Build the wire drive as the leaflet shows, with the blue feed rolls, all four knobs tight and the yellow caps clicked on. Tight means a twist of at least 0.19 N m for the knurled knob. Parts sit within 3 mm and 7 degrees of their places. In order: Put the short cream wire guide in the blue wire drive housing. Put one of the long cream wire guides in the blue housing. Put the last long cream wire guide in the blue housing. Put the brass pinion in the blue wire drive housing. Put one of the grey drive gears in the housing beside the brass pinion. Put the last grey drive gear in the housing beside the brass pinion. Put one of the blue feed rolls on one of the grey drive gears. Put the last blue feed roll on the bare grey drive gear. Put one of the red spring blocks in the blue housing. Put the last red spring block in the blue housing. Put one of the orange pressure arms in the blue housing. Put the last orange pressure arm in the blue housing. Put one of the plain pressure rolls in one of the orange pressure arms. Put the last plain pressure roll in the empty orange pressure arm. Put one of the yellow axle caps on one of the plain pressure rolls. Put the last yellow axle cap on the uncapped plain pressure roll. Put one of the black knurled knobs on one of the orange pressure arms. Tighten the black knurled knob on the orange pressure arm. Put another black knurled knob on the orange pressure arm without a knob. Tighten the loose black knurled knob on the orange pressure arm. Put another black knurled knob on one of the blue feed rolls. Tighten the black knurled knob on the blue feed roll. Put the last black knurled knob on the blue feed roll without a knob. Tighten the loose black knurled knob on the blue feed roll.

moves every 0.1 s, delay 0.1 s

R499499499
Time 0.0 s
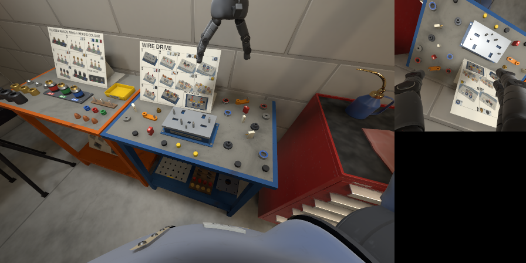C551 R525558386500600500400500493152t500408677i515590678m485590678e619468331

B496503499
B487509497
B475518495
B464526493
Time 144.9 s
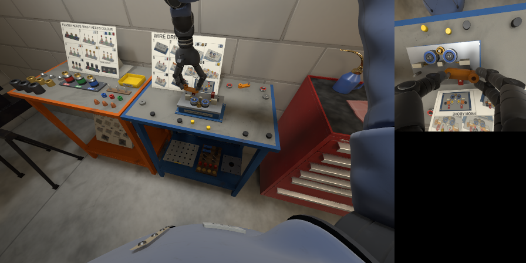C551 R493601403507600497409508540063t500457676i515543678m485543678e577479355

R500499499
hold
R499499499
hold
R499499499
R500501500499501500500
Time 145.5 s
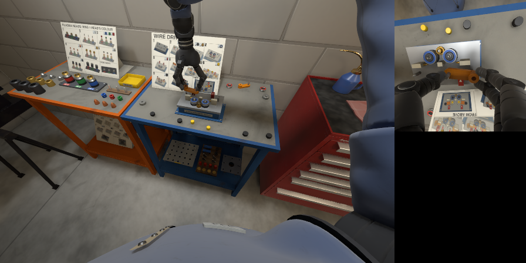C551 R493602404507600497409508540063t500457676i515543678m485543678e577479355

R500503500
R499503499
R499503499
R499503499
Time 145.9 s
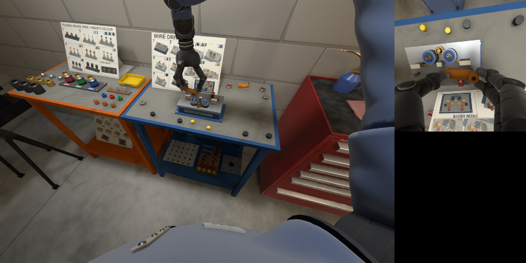C551 R493603404507600495409509541063t500457676i515543678m485543678e577481356

R499503499
R499503499
R500503499
R500503499
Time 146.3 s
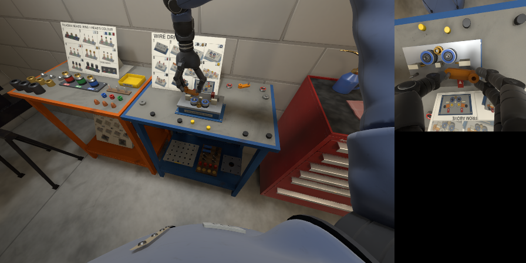C551 R493605404507600495409509541063t500457676i515543678m485543678e577482356

R499502499
R499501499
R499502499
R499505498
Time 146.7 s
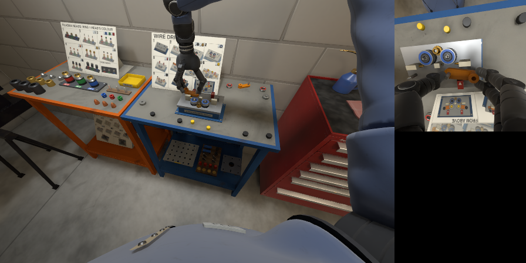C551 R493606404507600495409509541063t500457676i515543678m485543678e577483357

R499507498
R499508499e498505503
R499508499
R500506499
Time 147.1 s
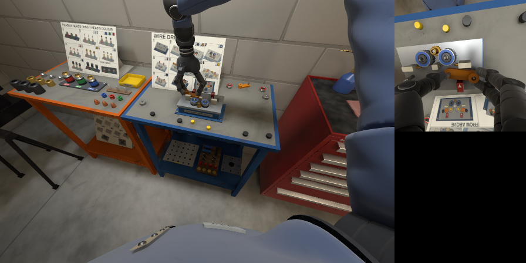C551 R493609404507600495409509541063t500457676i515543678m485543678e577484358

R500503499
hold
hold
Rt500511498i500490499m500490499
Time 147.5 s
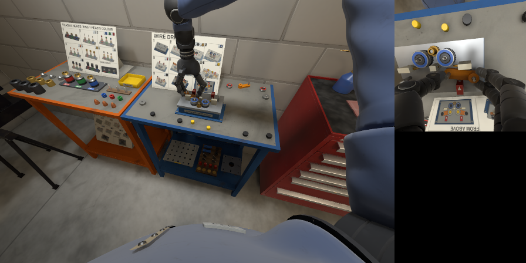C551 R493612404507600495409509541063t500457676i515543678m485543678e577485358

Rt500504500i500497500m500497500
Rt500499500i500501500m500501500
Rt500498500i500502500m500502500
Rt500498500i500502500m500502500
hold
Rt500499500
hold
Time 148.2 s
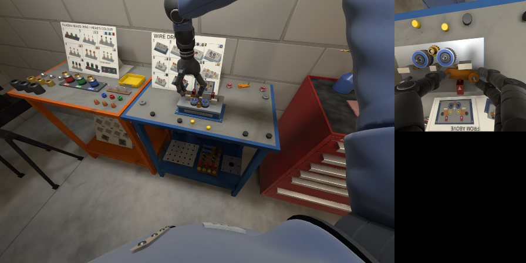C551 R493612404507600495409509541069t500455676i515546678m485546678e577485358

hold
R498495499
R498489499
R500478500
R504470501500499500500
R514467503500497500500t500499500i500499500e508482488
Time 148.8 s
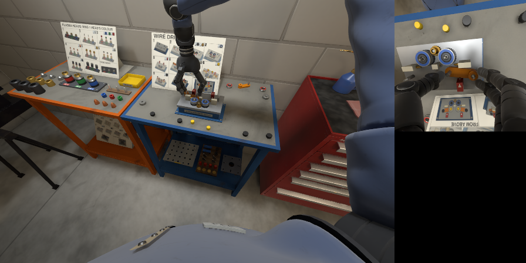C551 R493609404507600495409508541069t500454676i515547678m485546678e577483357

R525471505500495500500t500495500i500503500m500504500e514482486
R538482510500491499500t500491500i500507500m500507500e521488488
R547493515500489499500e525495491
R553498521500488499500e526498492
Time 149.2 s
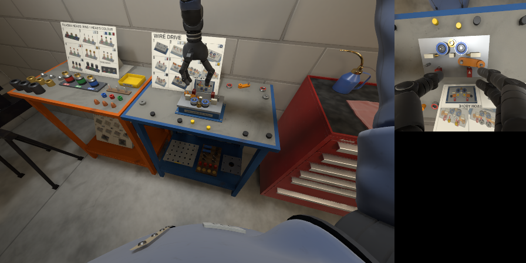C551 R504596407508600496406508533076t500450676i515549678m485549678e584476351

R555497524500487499500e525499492
R554496524500486499500e523498491
R553496524501487499500e521498492
R552497526501487499500e517500494
